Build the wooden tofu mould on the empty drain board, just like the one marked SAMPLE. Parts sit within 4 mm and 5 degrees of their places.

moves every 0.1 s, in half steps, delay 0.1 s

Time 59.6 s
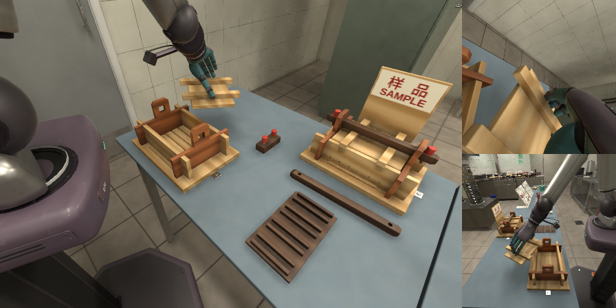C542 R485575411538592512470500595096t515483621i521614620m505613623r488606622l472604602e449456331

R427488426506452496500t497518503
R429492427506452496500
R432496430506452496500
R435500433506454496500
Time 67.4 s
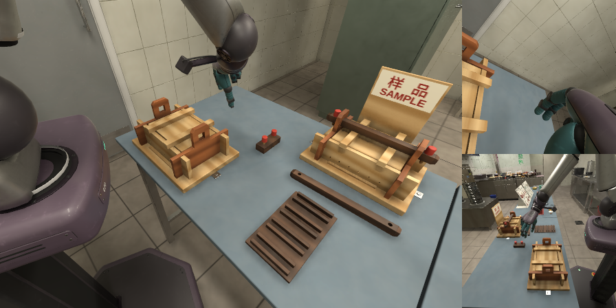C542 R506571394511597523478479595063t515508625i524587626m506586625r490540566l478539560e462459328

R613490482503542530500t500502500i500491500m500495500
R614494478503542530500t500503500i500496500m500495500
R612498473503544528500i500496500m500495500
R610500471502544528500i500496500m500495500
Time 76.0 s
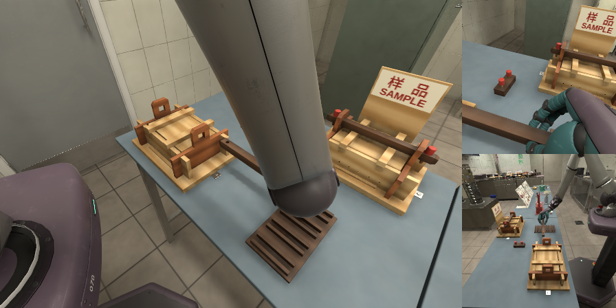C542 R524590337471587541574493567015t515531624i524561626m506561625r490543556l478542550e488468289

R452500512501500503500
hold
hold
hold
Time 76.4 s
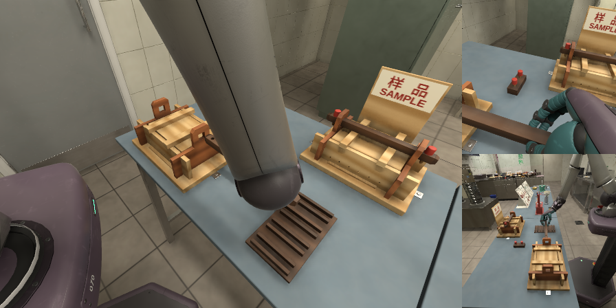C542 R519590338470586541574494567015t515531624i524561626m506561625r490543556l478542550e486467289

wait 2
R496498499498500499500
R492498499495500496500
R489498503494502494500
R486498506
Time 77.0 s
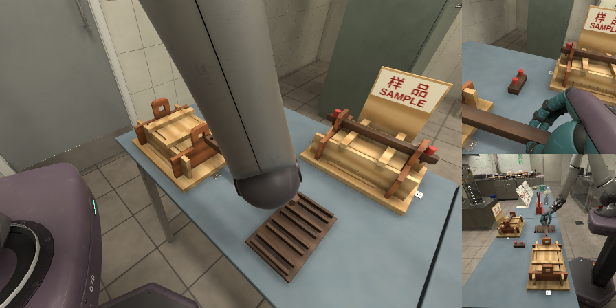C542 R518590338471587540574494567015t515531624i524561626m506561625r490543556l478542550e485466290

R487498508
R487500508
R487500508
R487500508
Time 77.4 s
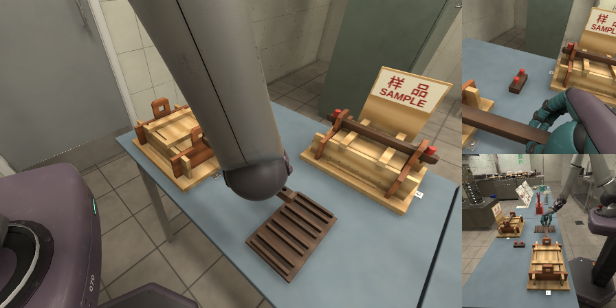C542 R516590340473588538574494567015t515531624i524561626m506561625r490543556l478542550e484465291

R487498508
R489498509
R488498511
R488498511
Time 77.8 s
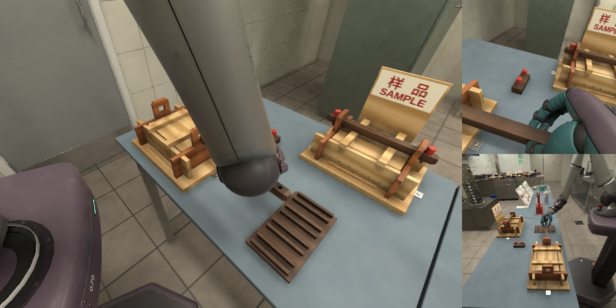C542 R514590342473588538575494566015t515531624i524561626m506561625r490543556l478542550e483465291

R488498511
hold
hold
R496498499
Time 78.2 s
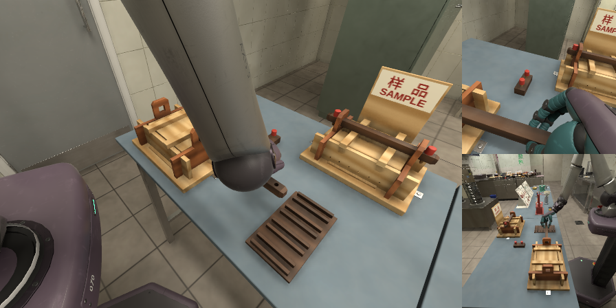C542 R513590343473588538574494566015t515531624i524561626m506561625r490543556l478542550e483465292

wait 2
R498498499
hold
R492498506
R484500516502498501500
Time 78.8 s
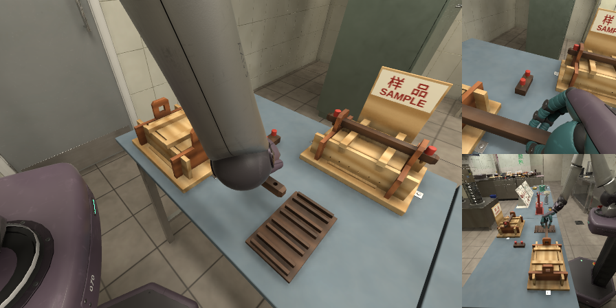C542 R512590344473588538574494567015t515531624i524561626m506561625r490543556l478542550e482465292

R470500528
R458500539
R446498550
R439498560
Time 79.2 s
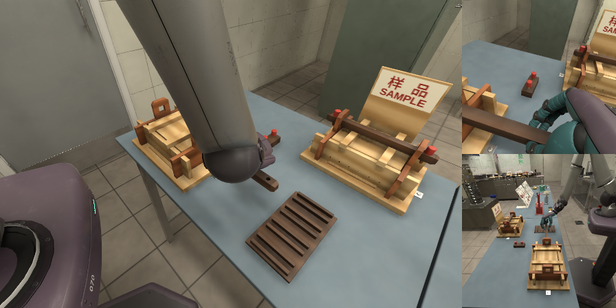C542 R507590349472588539574494567015t515531624i524561626m506561625r490543556l478542550e481465295

R432498566
R430498568
R430498566
R434498563
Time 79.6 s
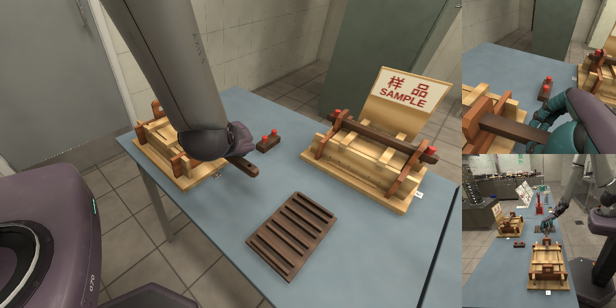C542 R496590361472588539574494567015t515531624i524561626m506561625r490543556l478542550e476464301

R443498553
R455498542
R468498527
R480498517
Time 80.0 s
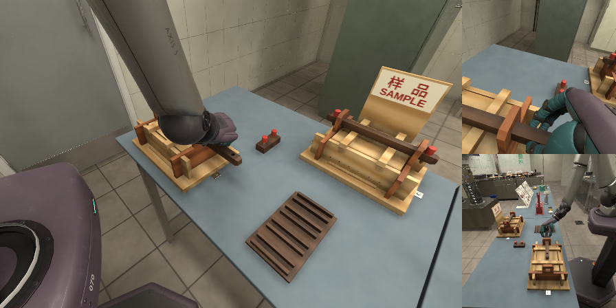C542 R489590367472588539574494567015t515531624i524561626m506561625r490543556l478542550e472464306

hold
R493498502
hold
hold
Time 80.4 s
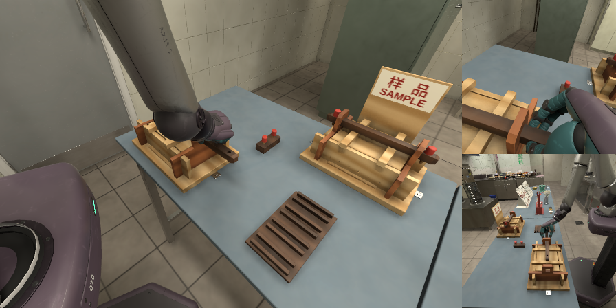C542 R488590369472588539574494567015t515531624i524561626m506561625r490543556l478542550e471464307

hold
R499496497t502513496i499492497m500496498
Rt501505499i500497499m500498500
Rt500499500i500501500m500501500
R504496495t500497500i500503500m500503500
R518498478t500495500i499505500m500505500
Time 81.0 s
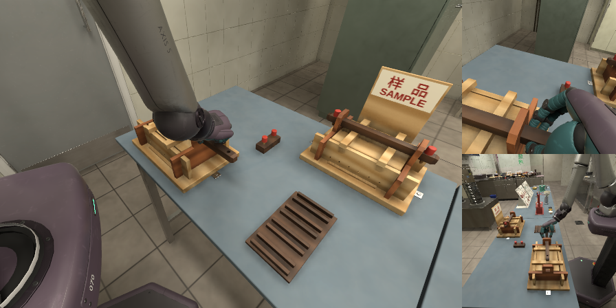C542 R488590369472588539574494567019t515529625i524563626m506563625r490543556l478542550e471464307

R537500457t500490500i500511500m500510500r500499502l500499501
R559504435t500493500i500509500m500508500r500498506l501498505
R575508419i500505500r500499505l500498504
R583510407r500499503l501499506
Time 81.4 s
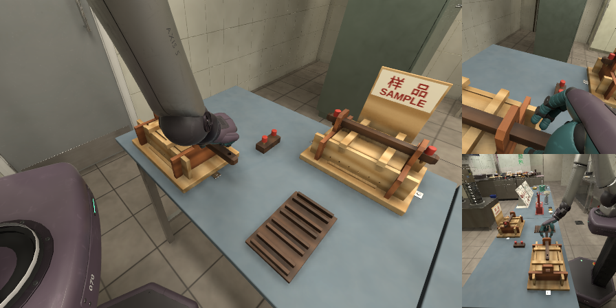C542 R494590363472588539574493567036t515521625i524572626m506572625r490541559l478540554e476464302

R586510404r500498504e552512450
R583510401l501500504
R571510403r500499503l500500502
R534508421t500501500r500500502
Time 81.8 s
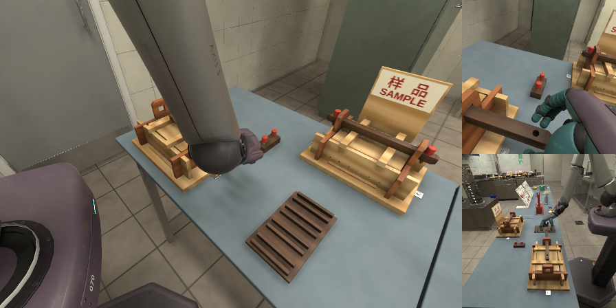C542 R507592348472588539574493567037t515521624i524573626m506573625r490539564l479539559e484466294

R496504446
R478500470r500501501
hold
hold
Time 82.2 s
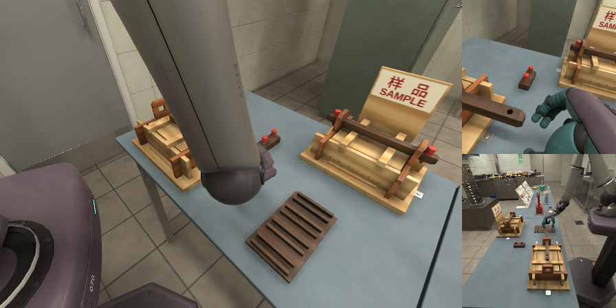C542 R508593340472588539574493567036t515521624i524573626m506573625r490540566l479539559e485466291

hold
hold
R487500508
R473500519
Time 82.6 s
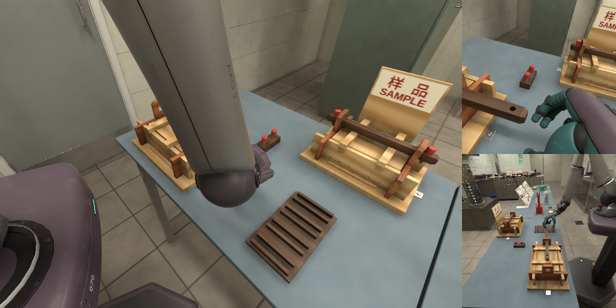C542 R507593340472588539574494567036t515521624i524573626m506573625r490540566l479539559e485466291

R457500536
R449498549
R447498552
R450498549
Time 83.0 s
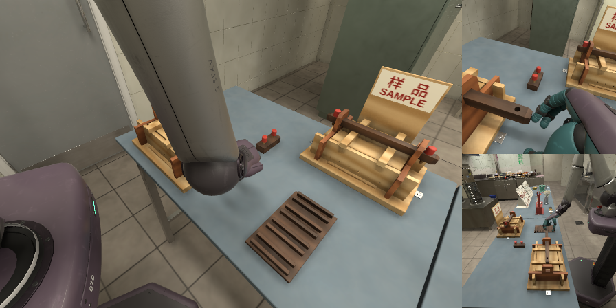C542 R500593347472588539574494567036t515522624i523573626m506573625r490540566l479539559e482465295

R454500546
R454500546
R452498545
R455498540
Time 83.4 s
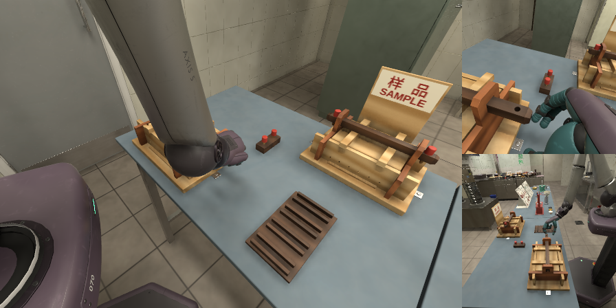C542 R494593354472588539574494567036t515522624i523573626m506573625r490540566l479539559e479465300

R465498531
R477498518
R489498509
hold
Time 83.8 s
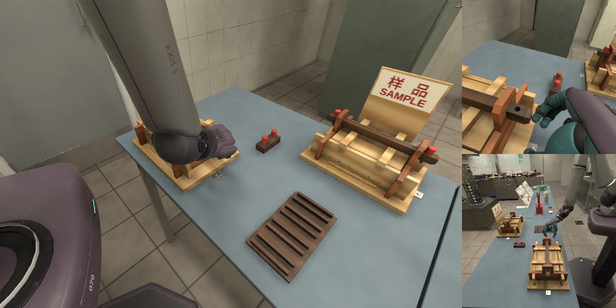C542 R489593358472588539574494567036t515522624i523573626m506573625r490540566l479539559e476465303

hold
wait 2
Rt500499500i500501500m500499500
Rt500492501i499510501m499492496
Rt500480501i496521501m499479479
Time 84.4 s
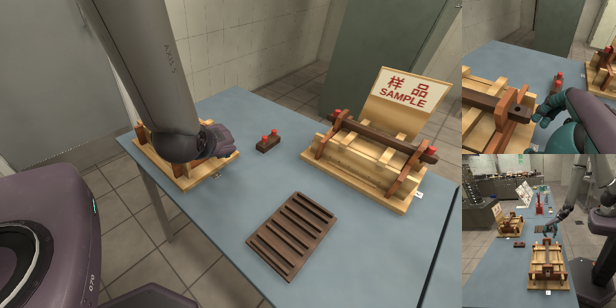C542 R489593358472588539574494567041t515517625i523579627m505567622r490540566l479539559e476465303

Rt501475500i494527499m500473461
Rt500476498i494520498m501482457
Rt500484497i495512497m501493473
hold
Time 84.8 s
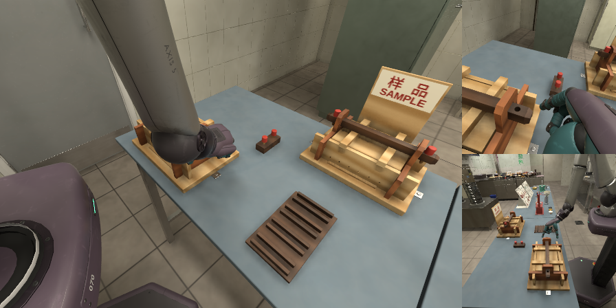C542 R489593358472588539574494567067t515491624i516603625m506543578r490540566l479539559e476465303

Rm500500497
hold
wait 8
R513490500497504489500t500503501i500497501
R528482505493506477500t500507502i500493502
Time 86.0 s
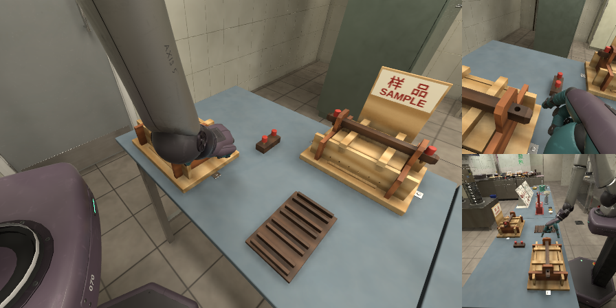C542 R490593358473588539574493567071t515488623i515605624m506544575r490540566l479539559e476465303

R538480512488510465500t500510503i500491503m500500499
R542486520486512460500t500507501i500493501
R545492525483514457500
R546494527483514455500t500506499
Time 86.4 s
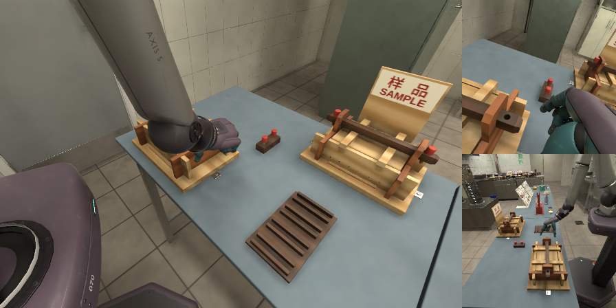C542 R496591360490593534575485564057t515497625i515595626m506544574r490540566l479539559e467463309

R545496529481514454500t500502499i500498499m500500501
R545498531481516454500t500507500i500491500
R545502536481516454500t500502500i500497500m501500500e415536588
R547502536481518454500t500509501i500492501m500500497r500500498l500500498
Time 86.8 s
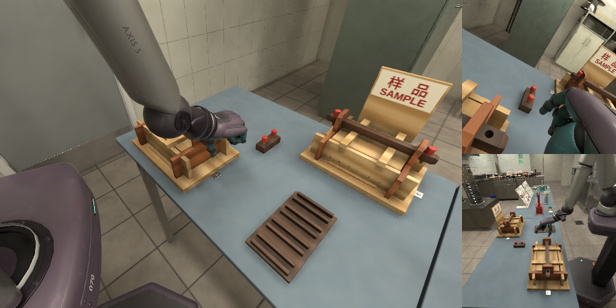C542 R504591365515596525575473560048t515503625i515590626m506543575r490540566l479539559e456466320

R550504541479518455500t500503500i500496500m500500499r500500501l500500501
R550506546478518457500t500508500i500492500m500500501r500500501l500500501
R553508551476520458500t500499500i500501500r500500501
R556512554476520458500t500506500i500495500m500500499r500500498l501500498
